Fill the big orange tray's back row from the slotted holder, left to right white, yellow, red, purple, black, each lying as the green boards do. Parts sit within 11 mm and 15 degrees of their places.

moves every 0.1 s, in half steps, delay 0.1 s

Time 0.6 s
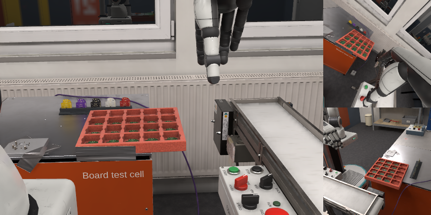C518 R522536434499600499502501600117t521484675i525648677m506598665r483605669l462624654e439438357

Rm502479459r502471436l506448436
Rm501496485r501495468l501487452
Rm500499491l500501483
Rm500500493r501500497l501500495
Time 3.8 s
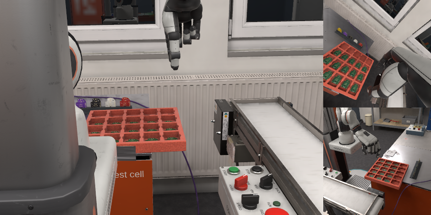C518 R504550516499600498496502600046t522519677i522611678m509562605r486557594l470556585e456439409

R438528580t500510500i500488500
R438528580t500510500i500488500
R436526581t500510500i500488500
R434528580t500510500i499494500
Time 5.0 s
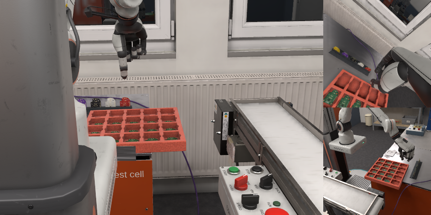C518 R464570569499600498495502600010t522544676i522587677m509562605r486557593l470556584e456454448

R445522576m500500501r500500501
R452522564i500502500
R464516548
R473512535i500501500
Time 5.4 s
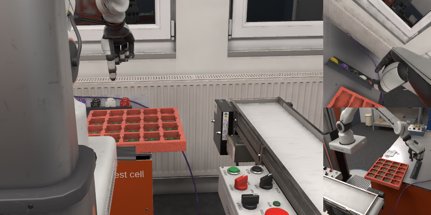C518 R454575583499600498495502600014t521542676i522591678m509562606r486557594l470556585e453462459

R487504518
R495500506
hold
hold
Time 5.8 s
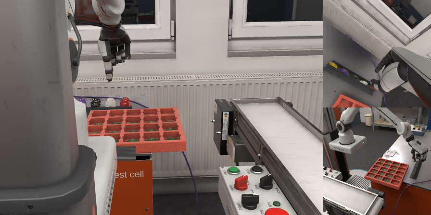C518 R452576586499600499495501600014t521542676i522591678m509562606r486557594l470556585e452464461

R502498499
hold
R501502498
R501516498e501518502
R499534498e501536502
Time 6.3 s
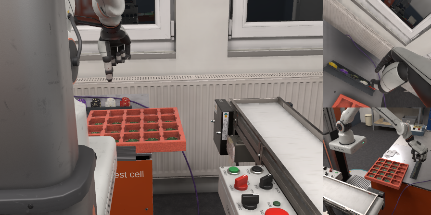C518 R452577586499600500495500600014t521542676i522591678m509562606r486557594l470556585e452465461

R499546498e499546502
R500546500e499546504
R501544498e501544502
R501534498e500540500
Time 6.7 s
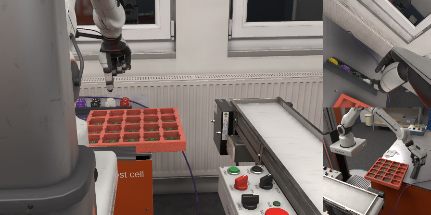C518 R452588586499600499495501600014t521542676i522591678m509562606r486557594l470556585e452475461

R501518498e499532496
hold
hold
hold
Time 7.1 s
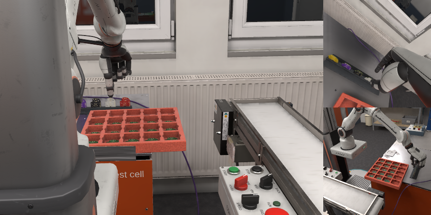C518 R452590586499600500495500600014t521542676i522591678m509562606r486557594l470556585e452479460

R499502498
hold
R499506496t500504500i500495500
R496518493
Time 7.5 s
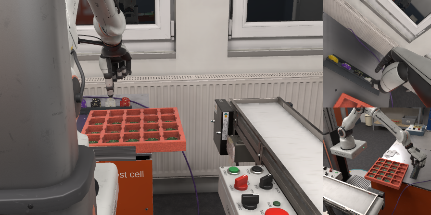C518 R452591586499600499495501600013t521542676i522590678m509562606r486557594l470556585e452479461

R495528491t500504500i500494500
R498528494t500504500i501494500
R501522498i501494500
R499516498t500503500i501494500
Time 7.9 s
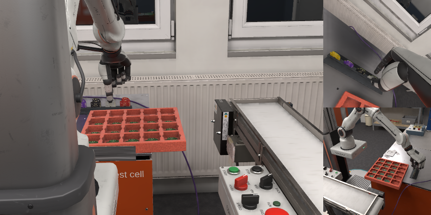C518 R451597585499600499495501600003t522548676i523582678m509562606r486557594l470556585e452481462

R499508498t500504500i501494500
R499502498i501494500
Rt500504500i501495500
Rt500504500
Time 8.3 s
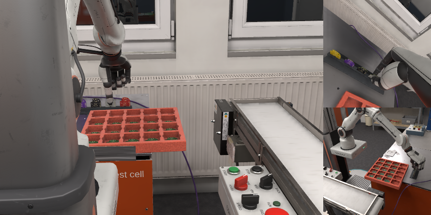C518 R451598585499600499495501600000t522552676i524576679m509562606r486557594l470556585e452481463

Rt500504500
Rt500502500
Rt500503499i500494498m500500498r500500498l500500499
R501496498m500500495r500500496l500500496
Rt500504499i501494498r500500496
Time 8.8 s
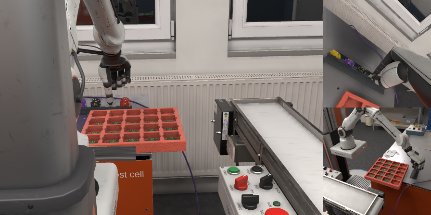C518 R451598585499600499495501600000t522554677i524573678m509562605r486557593l470556584e452481463

Rm500500495r500500496l501500496
Rt500504499m500500496r500501497l500501497
Rr500501497
hold
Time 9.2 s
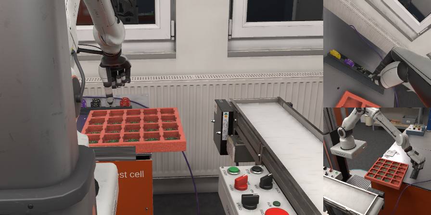C518 R451598585499600499495501600000t522554677i524573678m509562598r486557588l469557579e452481463

R499486498
R499470498
R499448498489502499500
R498434494479506498500
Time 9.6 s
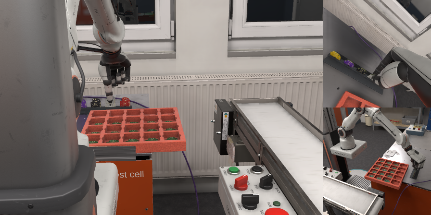C518 R451594585499600499495501600000t522554677i524573678m509562598r486558587l469557579e452479461

R494434471474508497500
R487446439472508496500
R482478418472508496500
R483508411472508498500
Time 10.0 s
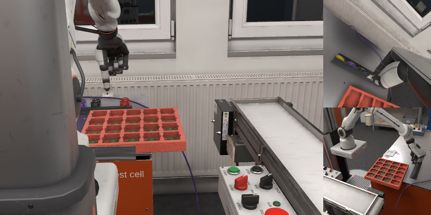C518 R449582575501598481501519598000t522554677i524573678m509562598r486558587l469557579e449475457

R485528421472506498500
R487534433472506498500
R491532455480504497500
R495526468
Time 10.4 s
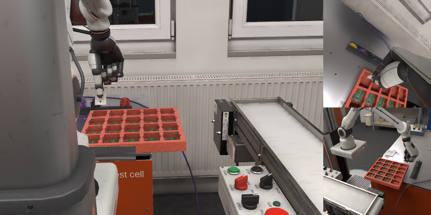C518 R446588559501593463507537593000t522554677i524573678m509562598r486558587l469557579e448474456

R497514482
hold
hold
hold
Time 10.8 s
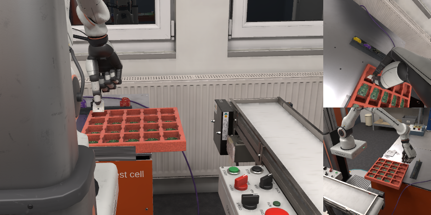C518 R446591556501592461507539592000t522554677i524573678m509562598r486558587l469557579e448474455

R501518489
R503534482
R501536483i500496499m500500499r500501499l501500499
R501524489
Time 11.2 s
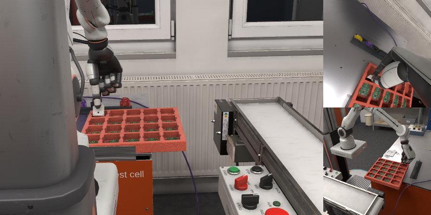C518 R446596554501592461507539592000t522554677i524573678m509562598r486558587l469557579e448474456

R500512494
hold
hold
hold
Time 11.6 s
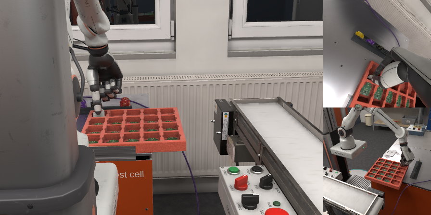C518 R446598553501592461507539592000t521554677i524573678m509562597r486558586l470557578e448475456

R500498500t500502499i500498499
R501498502t500501500i500501500
R501498502t500499500
R501496502i499504501
R501494504t500499499i499505501
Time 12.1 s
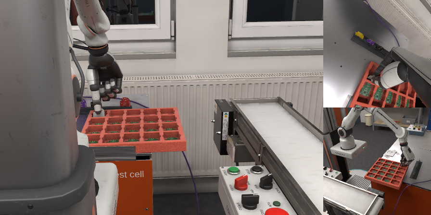C518 R446598554501592461507539592000t521551677i524571678m509562597r486558586l470557578e448475457

R500492506t500498499i499507501
Rt501492500i499512499m500500503r500500503l500500502
Rt501486500i497525499m500500506r500498504l500498504
Rt500490500i497524500m500500506r500499506l501498504
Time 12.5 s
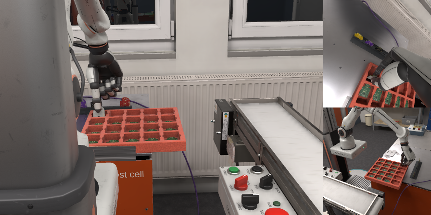C518 R446597555501592461507539592003t521546677i523578678m509562599r486558588l469557579e448475457

Rt500497500i499510501r500500503l501499503
Rt500503500m500500503r500500503l501500502
R502498499i500496500l500500502
R501494504
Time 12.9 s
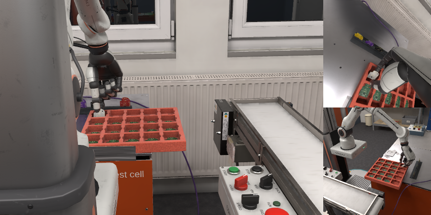C518 R446597555501592461507539592016t522540677i522593678m509562604r486557592l470555583e448475457

R499488511
R498482515
R497472518
R487458520
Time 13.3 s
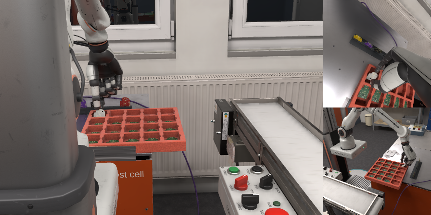C518 R445595557501592461507539592014t522541677i521592678m509562605r486557593l470555584e447476458

R470450525502500501500
R453460530513496501500
R441474534521492502500
R431486536526492503500
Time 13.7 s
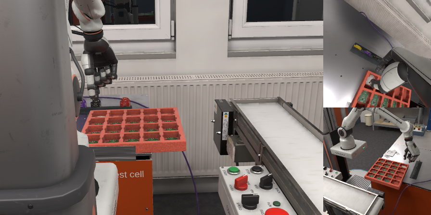C518 R438586564501594467505533594014t522541677i521592678m509562605r486557593l470555584e444475457

R430494539528492502500
R430500539528492504500
R432500538528494504500
R436504537528494504500
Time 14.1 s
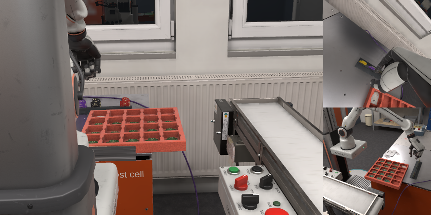C518 R423585574501599485498515599014t522541677i521591678m509562605r486557593l470555584e439475456

R442510536526494503500
R456520527515496502500
R472522519
R490512507
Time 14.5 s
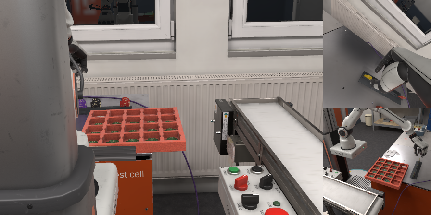C518 R411588582501600498495502600014t522541677i521591678m509562605r486557593l470555584e435478459

hold
hold
hold
R504518499t500503500i501495500
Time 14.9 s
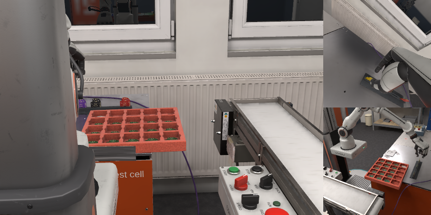C518 R410589583500600499495501600014t522541677i521591678m509562605r486557593l470555584e435478459

R506534498t500504500i501494500
R505538496t500504500i501494500
R504526499t499504500i500494500
R502516499t499504500i500494500
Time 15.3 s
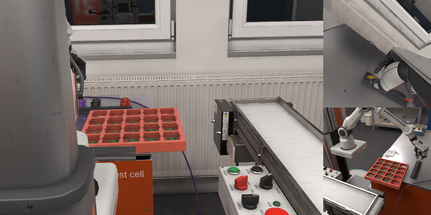C518 R411596583500600499495501600007t522545677i523585679m509562605r486557593l470555584e435480461

R502512499t500504500i501494500
R502504499t500505500i501493500
Rt500505500i501494500
Rt500505500i500495499
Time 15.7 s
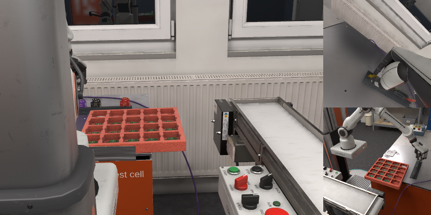C518 R411598583500600499495501600000t521551677i523577679m509562605r486557593l470555584e435481462

Rt500505500
R501496498t500505500
R501486498t500503499i500496499m500500499
R501470498i501494499m500500496r500501497l501501497
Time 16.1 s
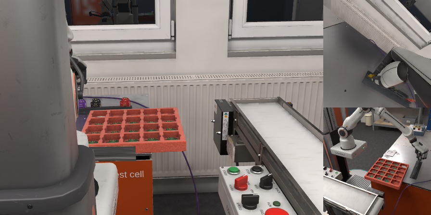C518 R411598583500600499495501600000t521555677i523575679m509562605r486557593l470555584e435481461

R502450499494502500500t500503499i501493498m500499495r500500496
R508436498485504500500m500500495r500500496l501501496
R535430486483504499500i501496499m500500496r499501496l500501497
R566440470483504499500
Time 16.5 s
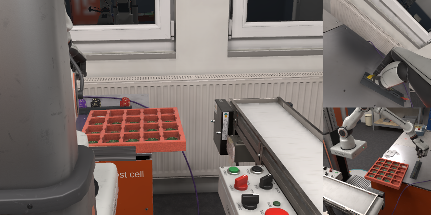C518 R412587582500600493497507600000t521554677i524573678m509562600r486557589l470556580e437478459

R588468458481506499500
R598492451480506497500
R599506446480504497500
R600506448481504499500
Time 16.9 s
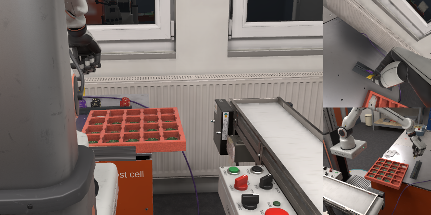C518 R431582572501598481501519598000t521554677i524573678m509562598r486558587l470557579e444473455

R601508448479506500500
R598514451480506497500
R586524459480504495500
R563530467482504497500
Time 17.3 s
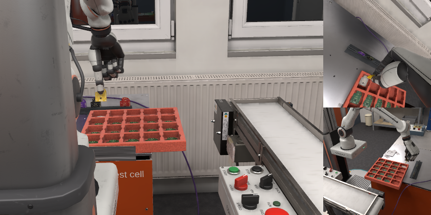C518 R452584561500595468505532595000t521554677i524573678m509562598r486558587l470557579e451473454

R543532477487502498500
R525524485t501505498m500500499r500501499l500500499
R512512492
hold
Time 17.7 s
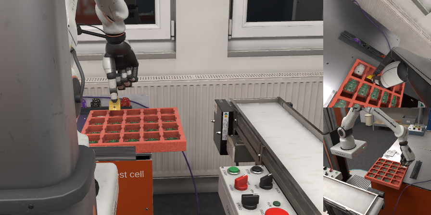C518 R460590557500592461506539592000t521554677i524573678m509562597r486558587l469557578e453475456

hold
R499498498
R499502498
R500518494
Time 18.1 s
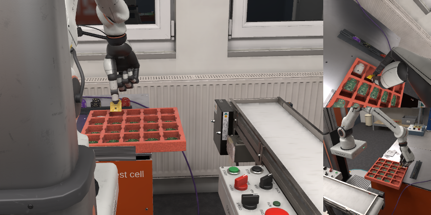C518 R460591557501592461506539592000t521554677i524573678m509562597r486559586l469557578e453475456

R502534491
R501536489
R502524491
R500510494
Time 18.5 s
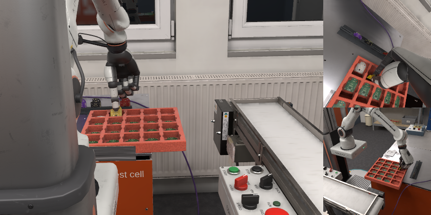C518 R460597555501592461506539592000t521554677i524573678m509562597r486559586l469557578e454476458

R501502498
hold
hold
Rt501502499i500498499
R500498500t501500500i500501500
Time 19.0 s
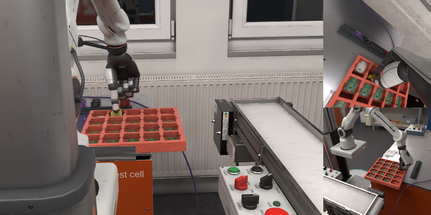C518 R461598555501592461506539592000t521553677i524572678m509562597r486559586l469557578e454476458

R498498501t500499500
R498496501i500504501
R501494502t500499499i499505501
R501492504t500499499i499508501
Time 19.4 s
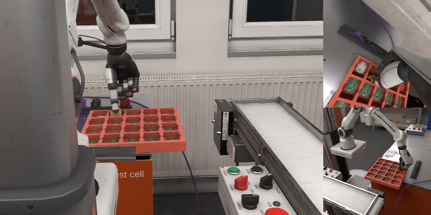C518 R460597555501592461506539592000t521550677i524571678m509562597r486559586l469557578e453476458

Rt500493499i498512499m500500503r500500503l500500502
Rt500486500i497526499m500500506l501498504
Rt500489500i497524500m500500506r500500503l501498504
Rt500496500i499510500r500500503l501499503
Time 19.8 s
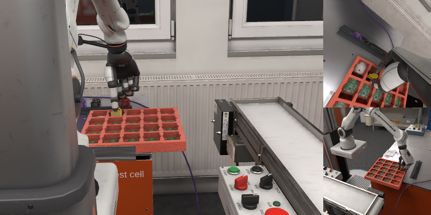C518 R460597556501592461506539592018t521539676i522593678m509562603r486559589l470555582e453476458

Rt500503500i500498500m499500503r500500503l501500502
R500498500r500499504l500500502
R499494504i500498500
R499488511r500499501
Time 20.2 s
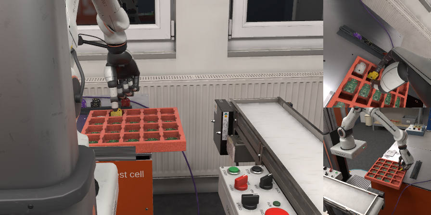C518 R460597556501592461506539592014t521541676i522592678m508562605r486558594l470555584e453477458

R500480515
R501474516
R502468520
R505462526502500501500
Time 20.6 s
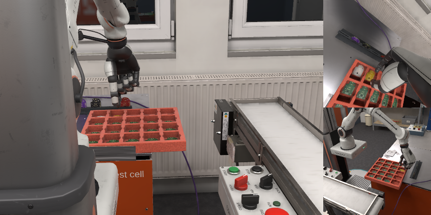C518 R460592560501592461506539592014t521541676i522592678m508562605r486557594l470555584e453478459

R506464529513498501500
R509472531521494502500
R508482535526492503500
R512490540528492502500
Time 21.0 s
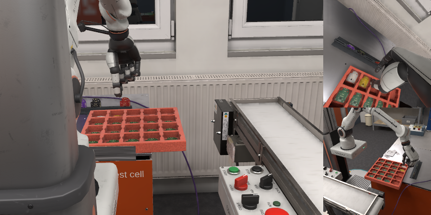C518 R462586569501596473502527596014t521541676i522592678m508562605r486557594l470555584e454476457

R510496541528492502500
R509500539528494504500
R509504539528494504500
R511508537526494503500
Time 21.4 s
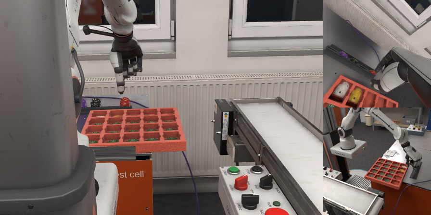C518 R464586579500600492496508600014t521541676i522592678m508562605r486557594l470555584e456476457

R509516533517496501500
R508522527
R504514513
hold
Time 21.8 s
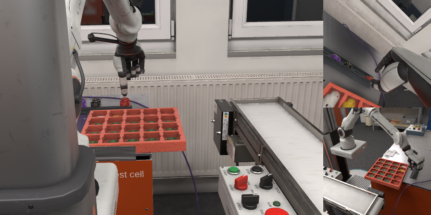C518 R465590585500600499494501600014t521541676i522592678m508562605r486557594l470555584e458479460

hold
hold
R499516498t500503500i500498500
R499532498t500504500i500496500
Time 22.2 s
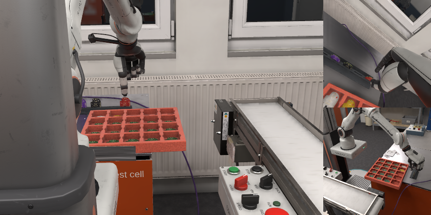C518 R465591585500600500494500600013t521542676i522591678m508562605r486557594l470555584e458479460

R499534498t500504500
R499524498t500504500i500496500
R499516498t500504500i500496500
R499510498t500504500i500496500
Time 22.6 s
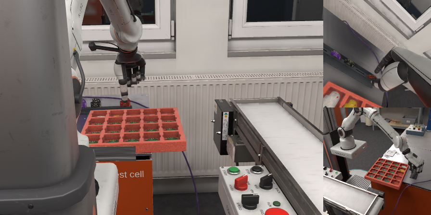C518 R465597585500600499494501600005t521547677i522586678m508562605r486557594l470555584e458482463

R500502500t500504500i501496500
Rt500504500i501496500
Rt500504500i501496500
R501498498t500504500i500496500
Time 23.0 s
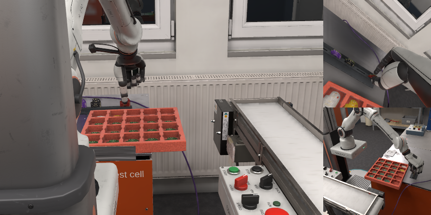C518 R465598585500600499494500600000t522552677i523581678m508562605r486557594l470555584e458482463

Rt500504500i500496500
Rt500504500i500496500
Rt500504500i501495500
R499492498t500501500i500499500
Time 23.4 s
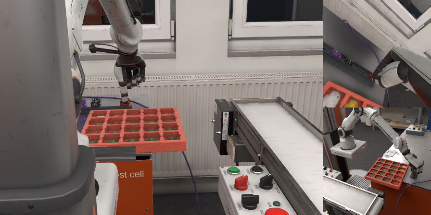C518 R465598585500600500494500600000t522556677i523577679m508562605r486557594l470555584e458482463

R499478498t500503499i500497499m500500497r500500498l500501498
R498460501494502500500m501500495r500500496l501501497
R498440501485504498500t500505499i501495499r500500496l501501496
R506434486477506498500m500500496r500500496l500501497
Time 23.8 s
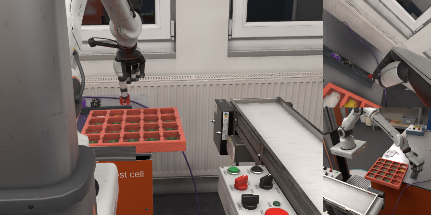C518 R465590585500600495496505600000t522557677i523576678m509562601r486557590l470556581e457480462

R518442455474508497500m500500496r500501497l500501497
R526464432472508498500r500501497
R530492416472508496500
R532520416470508496500
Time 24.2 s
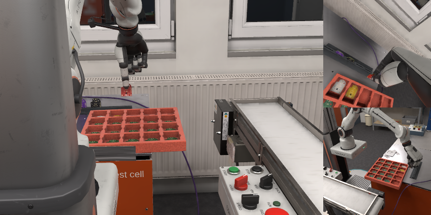C518 R470582572501597476502524597000t522557677i523576679m509562597r486558586l470557578e457476457

R528534430470508498500
R520534446477506498500
R514530461485502498500
R507520475
